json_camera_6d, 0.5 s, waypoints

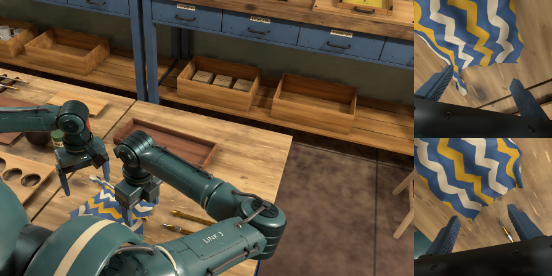R -157 174 981, -6 73 68, 62 -51 60, 77. L -306 115 1038, -4 77 63, -86 30 -42, 92. Base. Camera 816, 4 -77 -63
{"right": {"position": [-0.157, 0.174, 0.981], "rotation": [-0.783, -0.456, 0.423, 0.620, -0.511, 0.596], "gripper": 0.077}, "left": {"position": [-0.306, 0.115, 1.038], "rotation": [0.515, 0.557, -0.652, -0.856, 0.299, -0.421], "gripper": 0.092}, "base": [0.000, 0.000, 0.000]}

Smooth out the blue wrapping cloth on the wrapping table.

{"right": {"position": [-0.149, 0.182, 0.997], "rotation": [-0.930, -0.273, 0.246, 0.364, -0.596, 0.715], "gripper": 0.074}, "left": {"position": [-0.311, 0.135, 1.040], "rotation": [0.682, 0.482, -0.549, -0.730, 0.409, -0.547], "gripper": 0.089}, "base": [0.000, 0.000, 0.000]}
